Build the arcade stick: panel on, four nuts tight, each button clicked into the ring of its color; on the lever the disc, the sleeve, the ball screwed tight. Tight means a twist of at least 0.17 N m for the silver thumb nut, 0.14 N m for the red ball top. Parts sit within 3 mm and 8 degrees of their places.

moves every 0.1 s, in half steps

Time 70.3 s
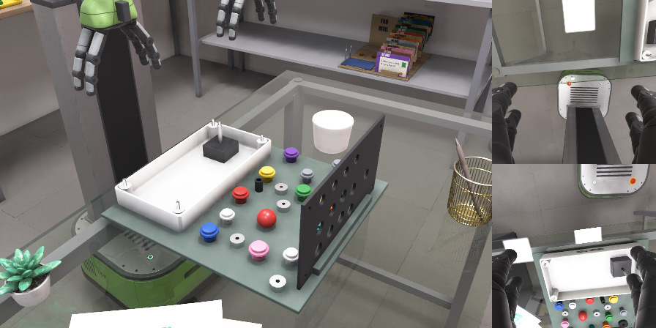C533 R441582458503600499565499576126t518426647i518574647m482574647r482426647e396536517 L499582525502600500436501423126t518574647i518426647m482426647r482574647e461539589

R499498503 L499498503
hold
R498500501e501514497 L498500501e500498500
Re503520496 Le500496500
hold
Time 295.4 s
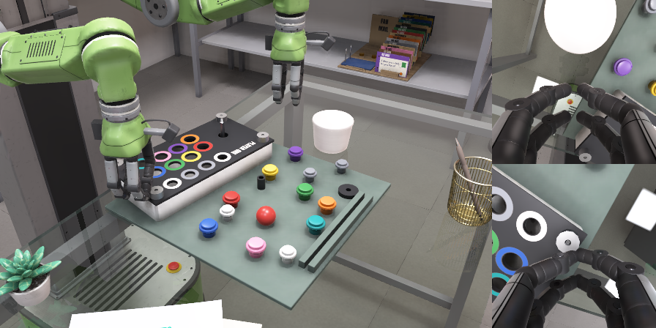C533 R450621416498600499474499403000t518501644i518509644m482506647r482498645e381564450 L521609485502600500479501402005t519511647i518489647m482489647r482511646e456566521

R508500507500590500500
R510500506500588500500t501508496
R510500502500568500500t501504497i500488494m500483490r500512493
R506498499500532500500t501493501i500497498m500496496r500499499
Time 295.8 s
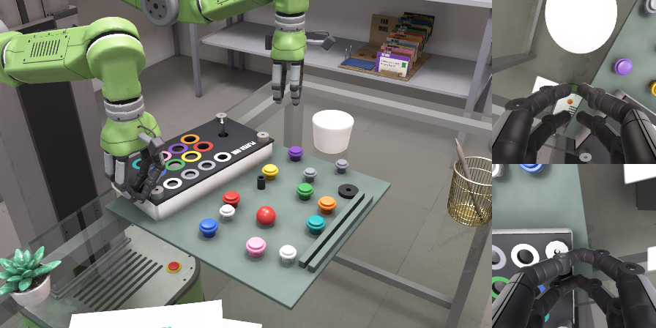C533 R451621417498600501427499432000t518502643i518511645m482507647r482498644e382564450 L520609485502600500479501402005t519511647i518489647m482489647r482511646e456566521

R503500501500508500500t501481503i500509501m500511499r500484502
R503500501t501477503i500512501m500516499r500479502
Rt500476504
Rr500487502
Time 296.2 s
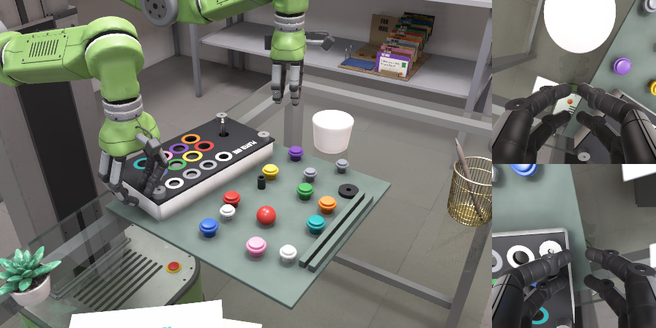C533 R450620416498600501425499433015t518490642i518522646m482521646r482480645e382564450 L520609485502600501479501402005t519511647i518489647m482489647r482511646e456566521

Rt500482505
hold
R502502504500472500500
R499500498500426500500r500500501
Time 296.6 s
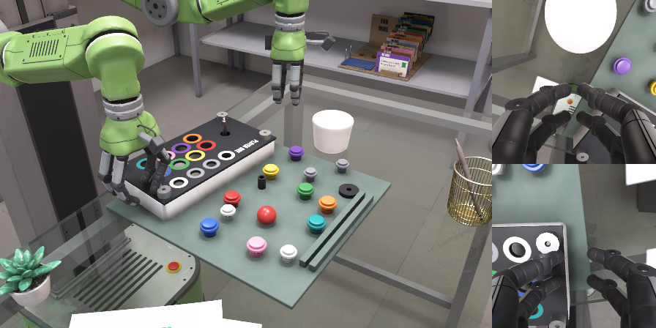C533 R451620417498600501436500423028t518479646i518523646m482523646r482476646e382565450 L520609485502600500479501402005t519511647i518489647m482489647r482511646e456566521

R495500491498394501500t501494502
R493500488498384501500t501499500
R493500488500384500500t500501500r500502500
R497500490500386500500
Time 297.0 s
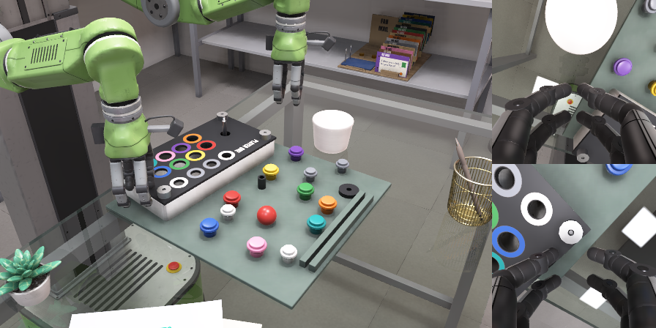C533 R452620414498600499517500402031t518476646i518523646m482523646r482476647e383568449 L521609485502600500479501402005t519511647i518489647m482489647r482511646e456566521

R500498491499386498500
R501498493500386500500
R503498494498386501500
R506500494500386500500
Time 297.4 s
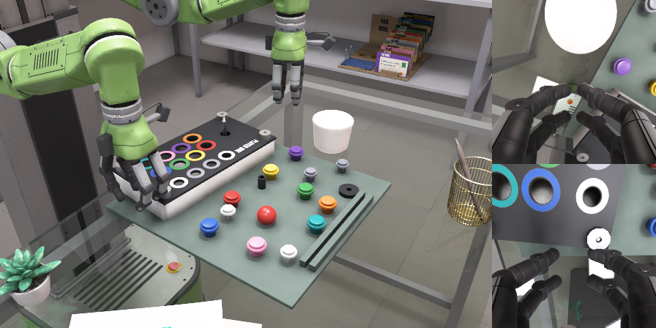C533 R453620413499600497586499449031t518476647i518523646m482523646r482477647e384572448 L521609485502600500479501402005t519511647i518489647m482489647r482511646e456566521

R508500498500388500500
R509502504500386500500
R510502506500384500500
R511502508500384500500i500502501
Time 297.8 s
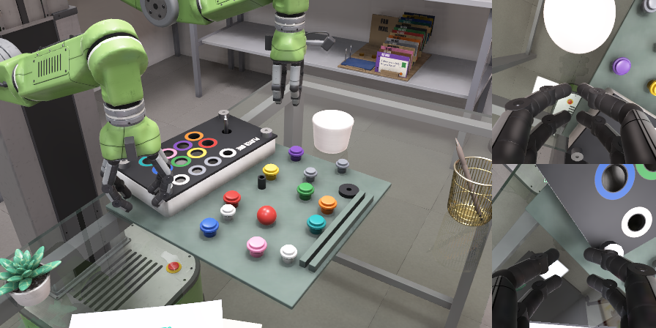C533 R455620414502600498595498533027t518476647i518519645m482523646r482477647e387576447 L520609485502600501479501402005t519511647i518489647m482489647r482511646e456566521

R510502506500386500500i500505502
R511502503498386501500i500506502
R512500505498386501500i500502501e512504496
R508504514501386502500e506498499
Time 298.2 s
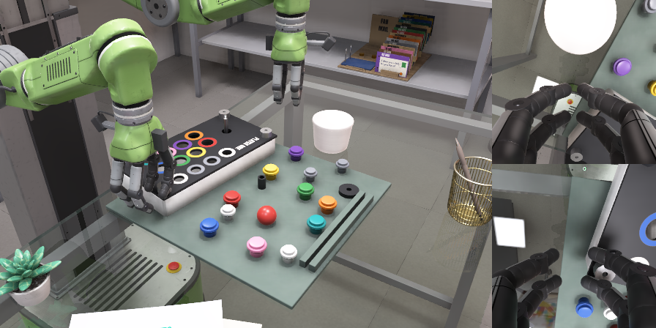C533 R456620415503600500537499593032t518476647i518524647m482514643r482477647e389578446 L521609485502600501479501402005t519511647i518489647m482489647r482511646e456566521

R506504520500386500500m500509503e503504501
R503506523500386500500m500514505e501506502
R501506520500412500500m500517505
R499506512498458501500m500519505
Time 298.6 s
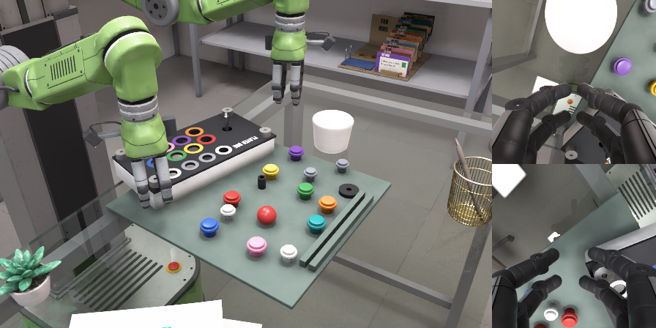C533 R457620418503600502468499595032t518476647i518524647m482513644r482477647e390579446 L521609485502600500479501402005t519511647i518489647m482489647r482511646e456566521

R497506506499488503500m500521505
Rm500522505
Rm500524505
Rm500525505
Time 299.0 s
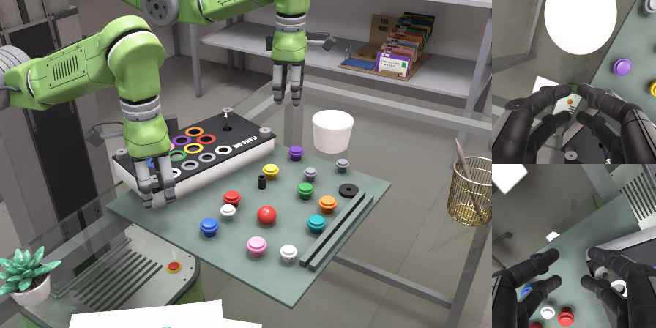C533 R458620418502600502466499594032t518476647i518524647m482516645r482477647e390579446 L521609485502600501479501402005t519511647i518489647m482489647r482511646e456566521

Rm500527504
Rm500526503
R493508504m500522502
Rm500513501
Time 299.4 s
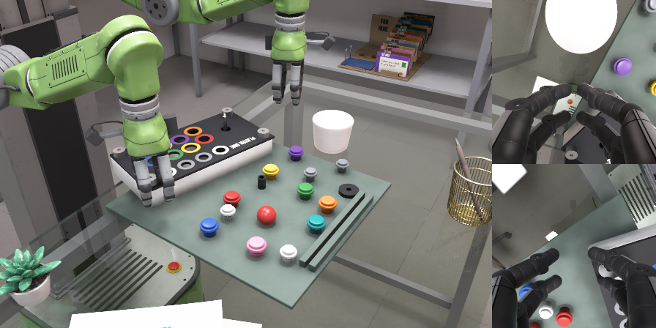C533 R457620418502600503465498594032t518476647i518524647m482540648r482477647e390579446 L521609485502600500479501402005t519511647i518489647m482489647r482511646e456566521

R493508499498500501500m500495500
R495508498m500485499
Rm500483499
Rm500486499
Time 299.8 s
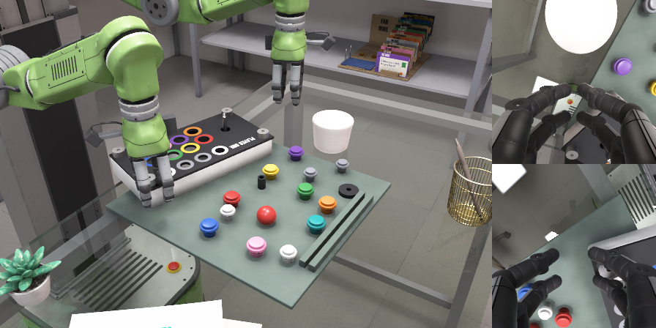C533 R457620418502600503465498594032t518476647i518524647m482529647r482477647e390579446 L521609485502600500479501402005t519511647i518489647m482489647r482511646e456566521

hold
Rm500496500
hold
Rm500501500
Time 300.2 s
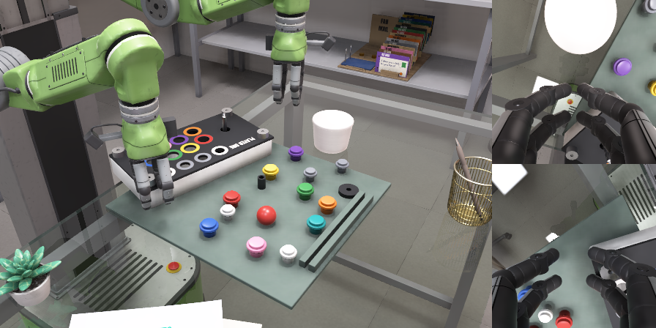C533 R457621418502600502465499594032t518476647i518524647m482522646r482477647e390579446 L521609485502600500479501402005t519511647i518489647m482489647r482511646e456566521

hold
hold
hold
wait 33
R501488493
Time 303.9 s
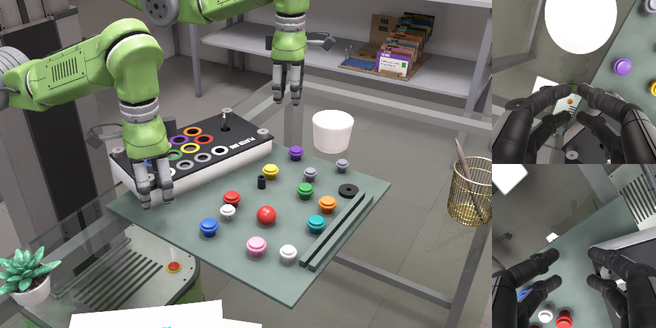C533 R457621418502600502465499594032t518476647i518524647m482523646r482477647e390579446 L521609485502600500479501402005t519511647i518489647m482489647r482511646e456566521

R504480486e511480494
R502476495
R498478505500494500500t500502500i500498499m500498500r500502500
R496486514500470500500t500503499i500494498m500496499r500505499
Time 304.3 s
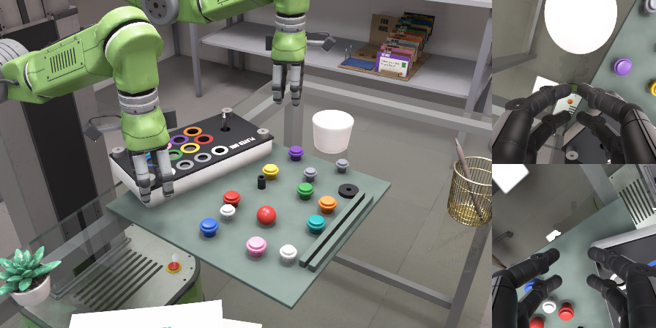C533 R457616417502600502461499592030t518477647i518523647m482523646r482477647e391576446 L521609485502600500479501402005t519511647i518489647m482489647r482511646e456566521

R496494518500442500500t500502500i500497500m500498500r500502500
R495498525500416500500i500498500m500498500r500502500
R493498529500400500500t500505499i500493498m500493498r500508498
R491496530500396500500t500504500i500496500m500496500r500504500
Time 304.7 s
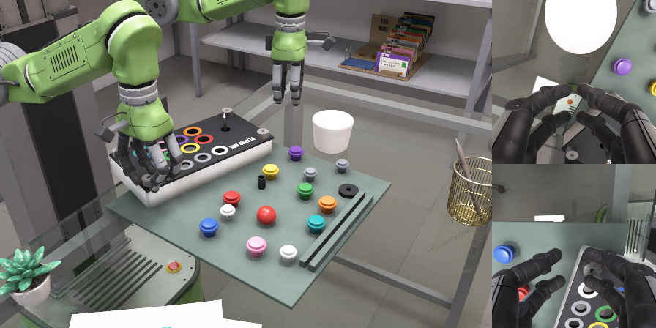C533 R455616422500600502413499549021t518481646i518517645m482518645r482483646e389578447 L521609485502600500479501402005t519511647i518489647m482489647r482511646e456566521

R490498528500398500500t500504501i500496501m500497501r500504501
R492500527500408500500t500503501i500498501m500498501r500501501
R496500522500426500500t500501500i500499500m500499500
R498498513502458499500t500506498i500491497m500492497r500509497
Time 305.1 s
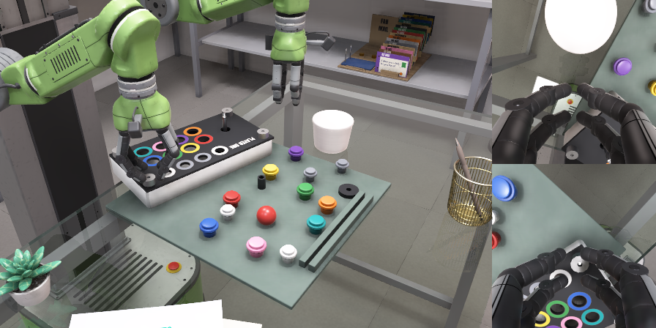C533 R454615426499600502401499488015t518484647i518515646m482515646r482485647e387581448 L521609485502600500479501402005t519511647i518489647m482489647r482511646e456566521

R498498505t500502499i500498499m500498499r500503499
R498500501501500502500t500505499i500494498m500494499r500507498
Rt500499501i500504502m500503502r500496502
hold
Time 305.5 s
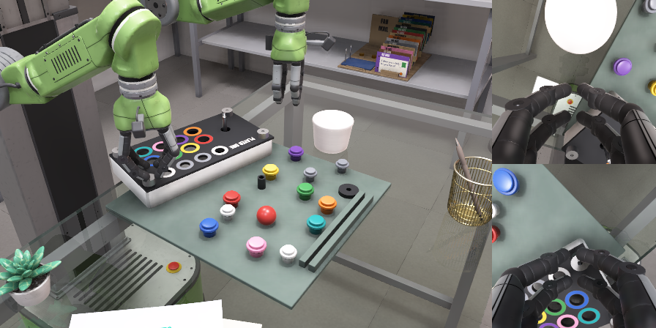C533 R454615426498600502401499486008t518487646i518512646m482512646r482489646e387580448 L521609485502600500479501402005t519511647i518489647m482489647r482511646e456566521

R496500500r500495501
R488502499r500498500
R484504500
R488508499e488502504
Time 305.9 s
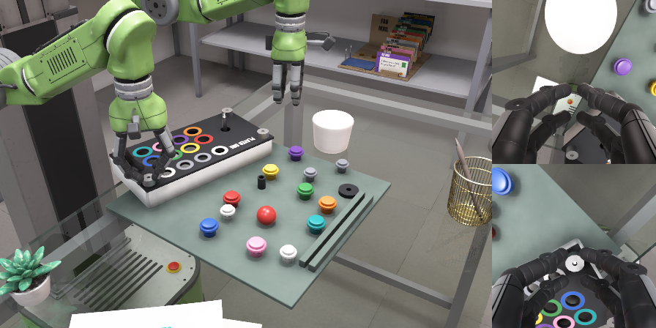C533 R452616426498600502401499486012t518486646i518515647m482515647r482486646e386581448 L521609485502600500479501402005t519511647i518489647m482489647r482511646e456566521

R493512499e492500502
R497512499e496504502
R500512500e498506501
R501510502e498502501
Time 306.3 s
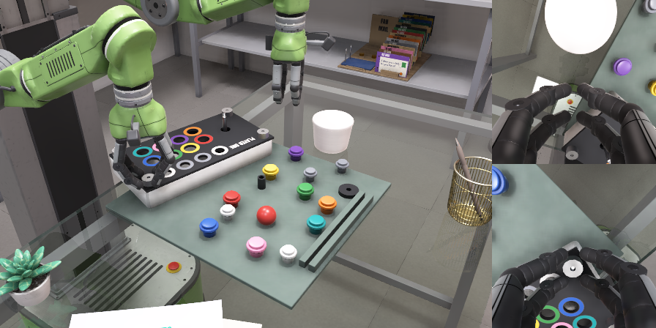C533 R452619426498600502401499487012t518486646i518515647m482515647r482486646e385581449 L521609485502600500479501402005t519511647i518489647m482489647r482511646e456566521

R499508503e496500502
hold
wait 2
Ri500498500m500499500r500501500
Rt500505498i500491497m500492497r500508497
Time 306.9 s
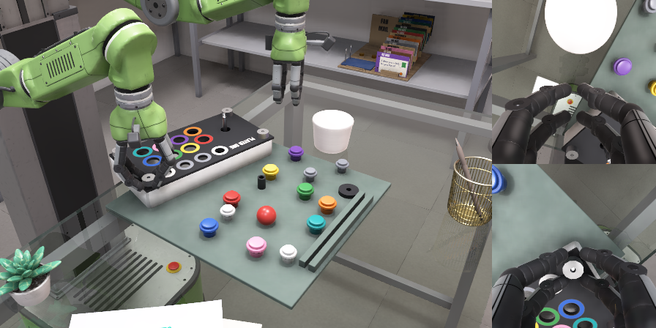C533 R452620426498600502401499486012t518486646i518514647m482514647r482486646e384581449 L521609485502600500479501402005t519511647i518489647m482489647r482511646e456566521

Rt500512495i500482492m500482493r500517493
Rt500518491i500475486m500475487r500525487
Rt500513494i500481490m500481490r500519490
Rt500495503i500505503m500505503r500496503
Rt500499501i500500501m500499501r500501500
Rt500504499i500493498m500493498r500508498
Ri500492497
Rt500503499i500495498m500495498r500506498
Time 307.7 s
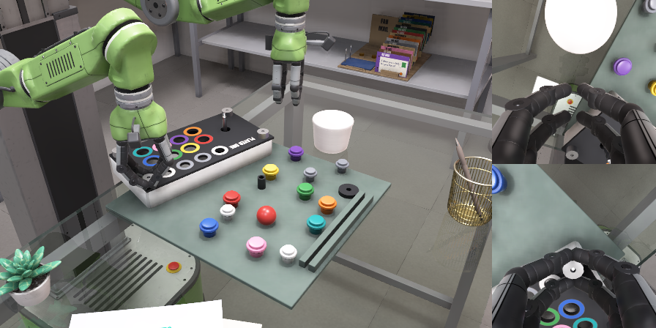C533 R452620426498600502401499487000t518492645i518506645m482507645r482493645e384581449 L521609485502600500479501402005t519511647i518489647m482489647r482511646e456566521

Rt500501500i500499500m500499500r500502499
Rt501500500i500501500m500501500r500501499
Rr500501500
R501500497t500499501i500501501r500500501
R503498494500498500500i500502501m500501501r500499501
R505498493t500497501i500504502m500504502r500496501
R508498489499498498500e509494495
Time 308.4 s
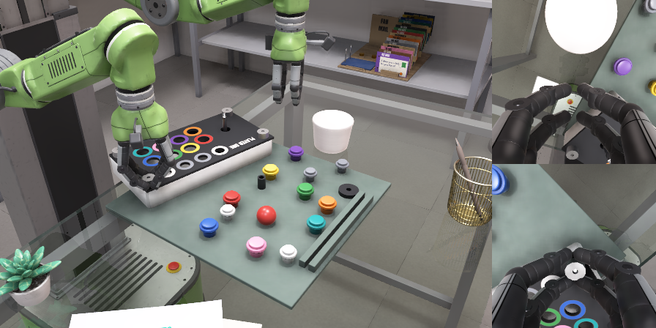C533 R453620425498600503401499486001t518491646i518508646m482510646r482492646e385581449 L521609485502600500479501402005t519511647i518489647m482489647r482511646e456566521

R510500485499496498500m500502501e512494496
R513502482
R515502481500496500500m500499499
R516500480498496501500m500499499
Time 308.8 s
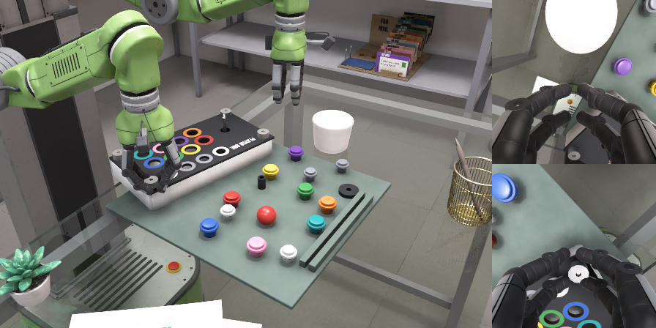C533 R456620422498600503401499483005t519489646i518510647m482513647r482489647e388580447 L521609485502600500479501402005t519511647i518489647m482489647r482511646e456565521

R518500479497496499500i500501500m500498499
R518500479499494498500
R520500478
R521500480500496500500m500494499r500501500
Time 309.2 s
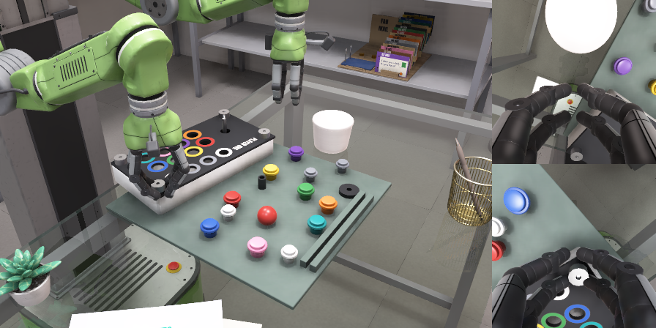C533 R460620418498600502402499480006t519489646i518511647m482517647r482487647e393580445 L520609485502600500479501402005t519511647i518489647m482489647r482511646e456565521

R520500482500496500500
R518500483499496498500
R517500484499496498500
R516502487
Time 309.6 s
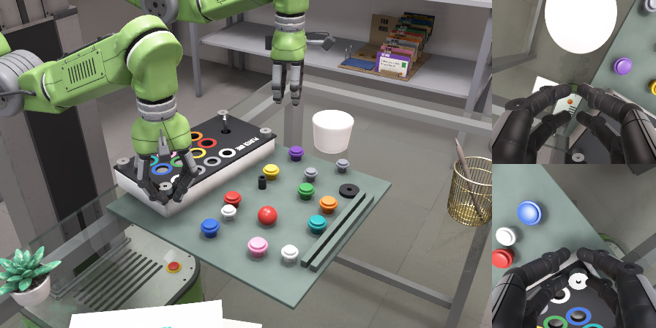C533 R464620415498600503403499476006t519489646i518511647m482519648r482487647e398580443 L520609485502600500479501402005t519511647i518489647m482489647r482511646e456565521

R514502488499498498500
R511500492
R507502496500498500500
Rm500491498
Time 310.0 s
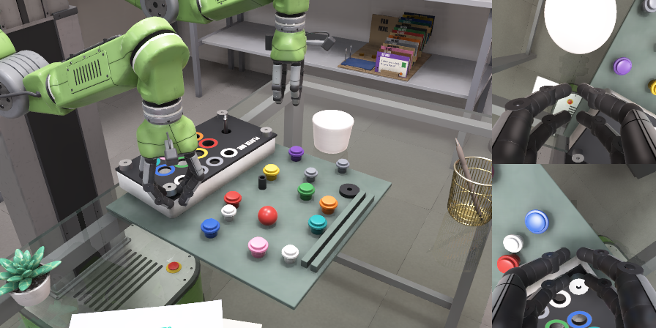C533 R466620412498600503403499475006t519489646i518511647m482518648r482488647e400580442 L521609485502600500479501402005t519511647i518489647m482489647r482511646e456565521

R500500504499500498500
hold
hold
hold
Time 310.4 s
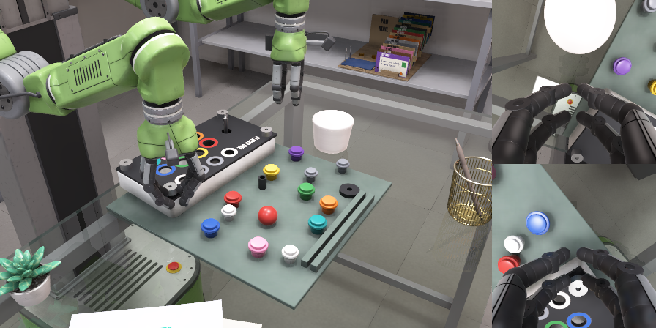C533 R466620412498600502403499474006t519489646i518511647m482516648r482488647e400580442 L521609485502600500479501402005t519511647i518489647m482489647r482511646e455565521

hold
Rm500493498
hold
hold
Rm500492498
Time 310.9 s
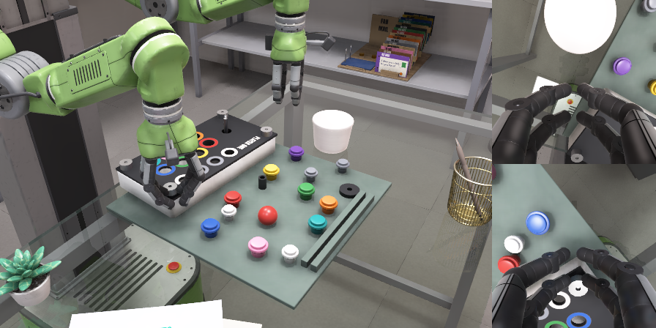C533 R466620412498600502403499474006t519489646i518511647m482516648r482488647e400580442 L521609485502600501479501402005t519511647i518489647m482489647r482511646e455565522

hold
hold
R501502506
hold
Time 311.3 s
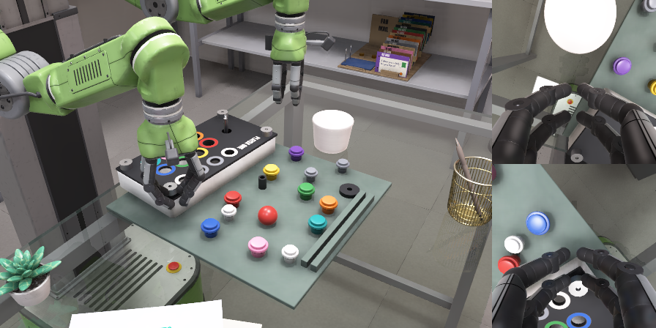C533 R466620412498600502403499474006t519489646i518511647m482515648r482488647e400580442 L520609485502600501479501402005t519511647i518489647m482489647r482511646e455565522

Rm500493498
Rm500494498
hold
hold
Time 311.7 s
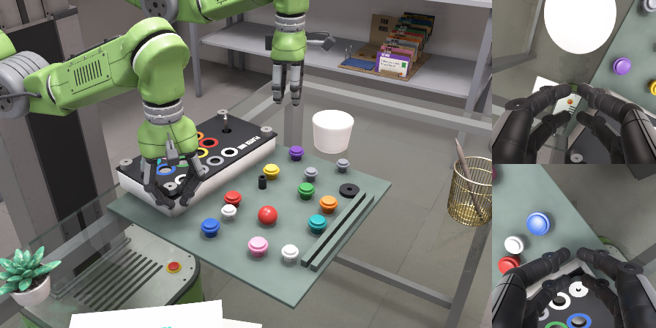C533 R466620412498600502403499474006t519489646i518511647m482515648r482488647e400580442 L521609485502600501479501402005t519511647i518489647m482489647r482511646e455565522

R500494504 L494496497500502500500t500501500i500499500m500499500r500501501
R501486502 L485494490500508500500t500503500i500497500m500498500r500503501
R501478502m500493498 L474498480500514500500t500504500i500496500m500496500r500504500
R499474503m500491497 L461504469500520500500t500502500i500498500m500498500r500502500
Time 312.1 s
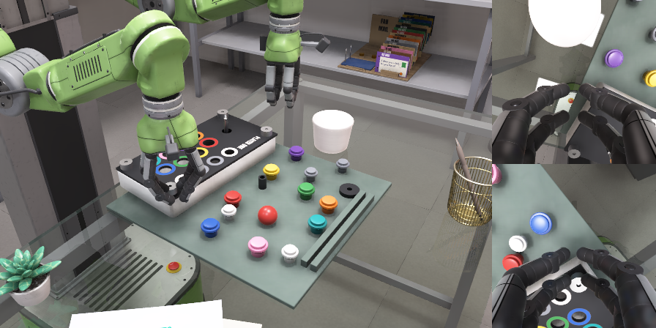C533 R467617412498600502403499474006t519489646i518511647m482516648r482489647e400579442 L516609481502600501471501404011t519514647i518487647m482487647r482514647e454565521

R499484503m500490497 L445510457500530500500t500506500i500493500m500493500r500506500
L436514448498536501500t500502500i500497500m500498500r500502500
Rm500501500 L431520444498536501500t500507500i500493500m500493500r500507500
Rm500503501 L433522443498534501500t500502500i500498500m500498500r500502500
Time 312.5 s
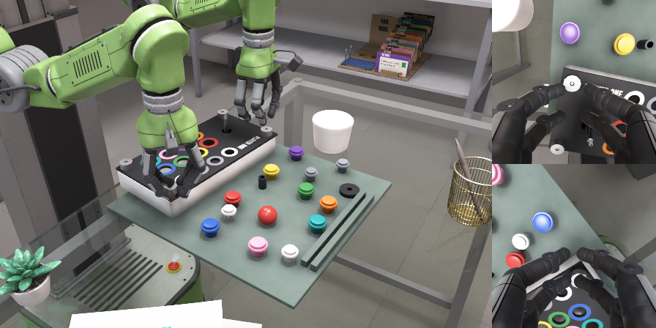C533 R467615412498600502403499474006t519489646i518511647m482508646r482489647e401577442 L503613469502600500447501415022t519519647i518481647m482482647r482518647e449567521

L443524453500530500500t500507500i500493500m500493500r500507500
Rm500502501 L458522464498522501500t500502500i500498500m500498500r500502500
L474522480498514501500t500506500i500493500m500493500r500507500
L487518493t500505500i500494500m500494500r500506500
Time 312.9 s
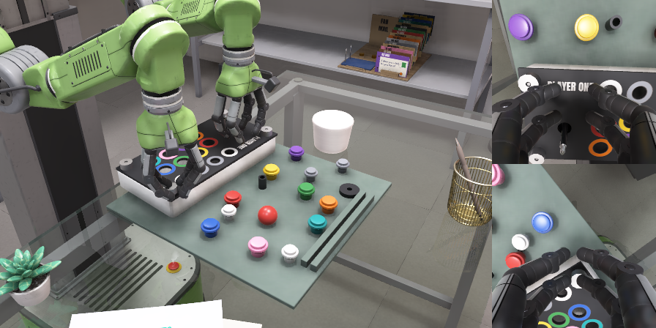C533 R467615412498600502403499475006t519489646i518511647m482510647r482489647e401577442 L495618462502600500435501424032t519524647i518476647m482476647r482524647e446569520

L494516501498502501500
L498512501
L499512503500500500500
L499510503
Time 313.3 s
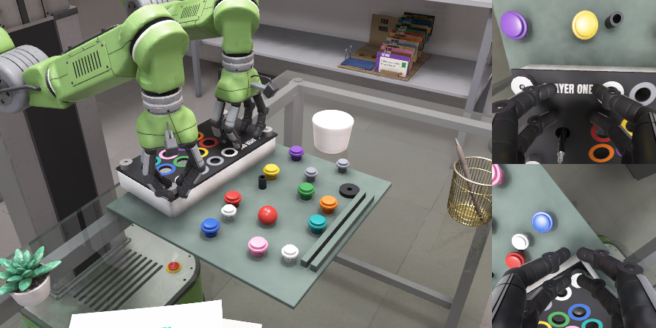C533 R467615412499600502403499475006t519489646i518511647m482511647r482489647e401577442 L495620462502600499435501424039t519527647i518472646m482472646r482528646e446571520

L497510504
Rt500499500i500501500m500502500r500499500
R497500504500498500500 L498510501
R494498506500496500500t500498500i500503500m500503500r500497500 L495512496
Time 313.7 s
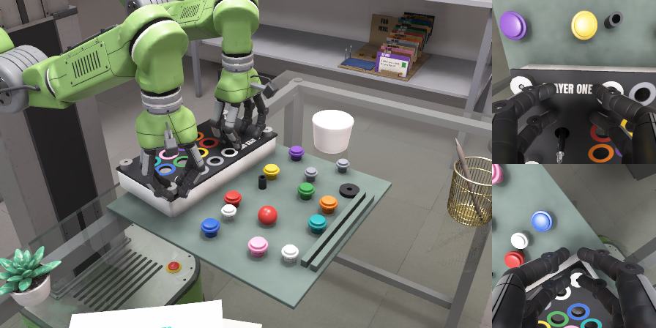C533 R466615413498600502404499474008t519488647i518512647m482512647r482488647e401578442 L494620462502600499435501424040t519527647i518472646m482472646r482528646e446571520

R490498507500494500500t500497500i500503500m500503500r500497500 L494512489
R489498508500492500500 L494512485
R489500508500490500500t500496500i500504500m500504500r500496500 L492512481
R487502509500490500500t500498500i500503500m500503500r500497500 L492512481
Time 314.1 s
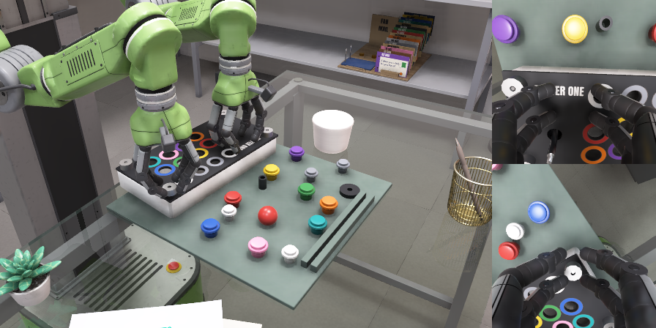C533 R464615414499600502405499467015t519484647i518515647m482516647r482484647e398578443 L493620458502600500435501424040t519527647i518471646m482471646r482527646e447571518

R489502508500492500500t500496500i500505500m500505500r500495500 L494512485
R490500507501492502500t500498500i500503500m500503500r500498500 L497512490
R490500507501492502500t500495500i500505500m500505500r500495500 L499514498
R489502506500492500500t500498500i500502500m500502500r500498500 L498514505
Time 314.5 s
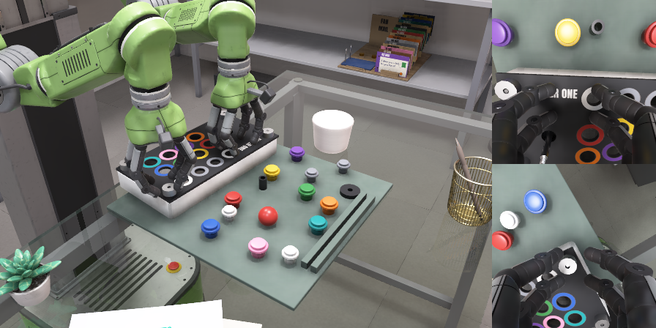C533 R461615416498600502408499462024t519480647i518520647m482520647r482480647e396578444 L493620456502600499435501424040t519527647i518472646m482472646r482528646e448571517

R492502506500494500500t500496500i500504500m500504500r500496500
R494502506500494500500r500497500
R496500505 L498514505
hold
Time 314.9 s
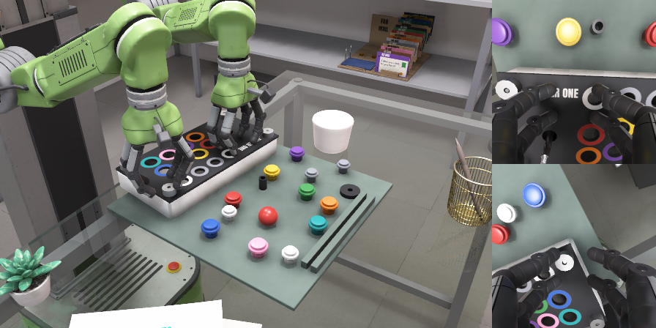C533 R460616417498600502409499458030t519477647i518523647m482523647r482477647e394579445 L493620457502600499435500424040t519528647i518472646m482472646r482528646e447571517

hold
hold
hold
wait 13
R503500510
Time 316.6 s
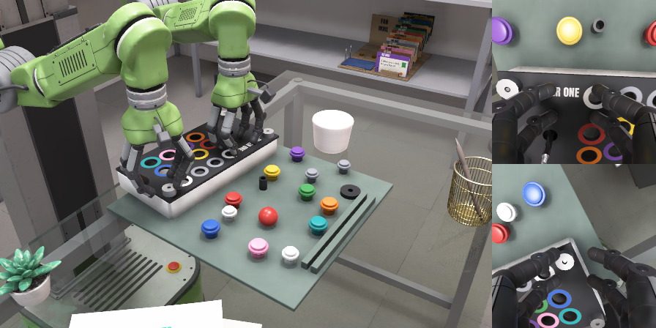C533 R460616417498600502409499458030t519477647i518523647m482523647r482477647e394579445 L493620457502600499435500424040t519528647i518472646m482472646r482528646e447571517

R503500519
R503502523
R505506522
R503508514
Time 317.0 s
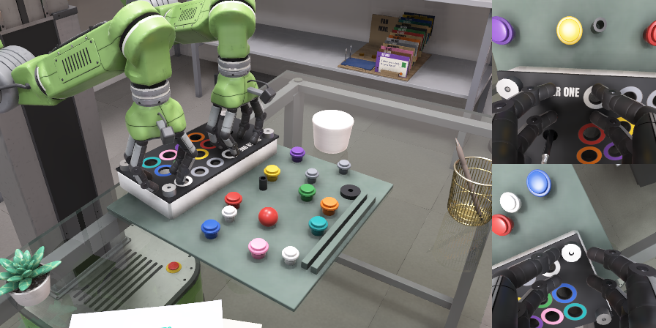C533 R461617421498600502409499459030t519477647i518523647m482523647r482477647e393579446 L493620457502600499435500424040t519528647i518472646m482472646r482528646e447571517

R501510506
R500514500
R500514500
R498510501
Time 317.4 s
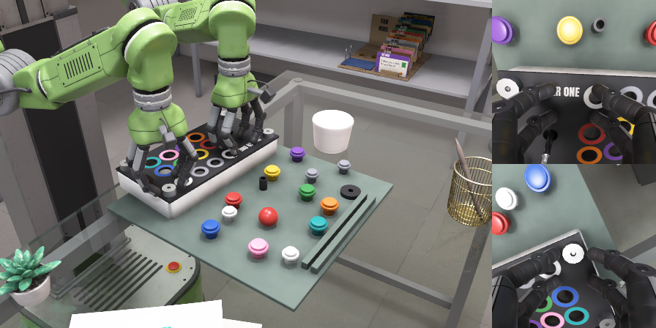C533 R461619422498600502409499459030t519477647i518523647m482523647r482477647e393581446 L493620457502600499435500424040t519528647i518472646m482472646r482528646e447571517

R498504501
hold
hold
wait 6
R503498501t500503500i500497500m500497500r500504500
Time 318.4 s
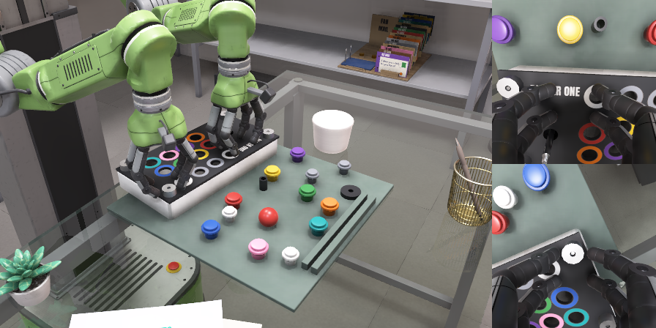C533 R461620422498600502409499458030t519477647i518523647m482523647r482477647e393581446 L493620457502600499435500424040t519528647i518472646m482472646r482528646e447571517

Rt500505500i500495500m500495500r500506500
Ri500495500m500495500
Rt500505500i500495500m500495500r500506500
Rt500505500i500494500m500495500r500506500
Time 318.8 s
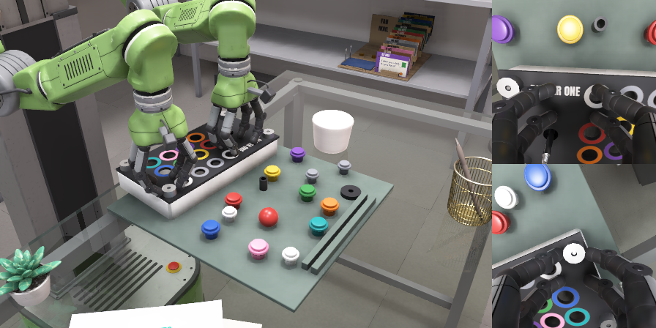C533 R461620422498600502409499458022t519481647i518519647m482518647r482483647e393581446 L493620457502600499435500424040t519528647i518472646m482472646r482528646e447571517

Rt500506500m500495500r500506500
Rt500506500i500493500m500494500r500506500
Rt500507499i500493499m500494499r500506499
R498504501501502502500t500508499i500492499m500494500r500506500
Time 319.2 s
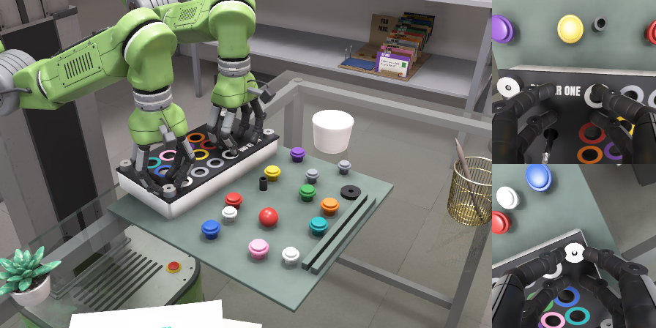C533 R461619422499600501409499459016t519485648i518517648m482512647r482490647e393581446 L493620457502600499435500424040t519528647i518472646m482472646r482528646e447571517

R501506502501512502500t499508499i500496499m500495500r500506500
R504506503500524500500t499503499m500495500
R504506503500540500500t500505498i500493498m500498499r500502499
R506506503501556502500t500511496i500483494m500490495r500510495
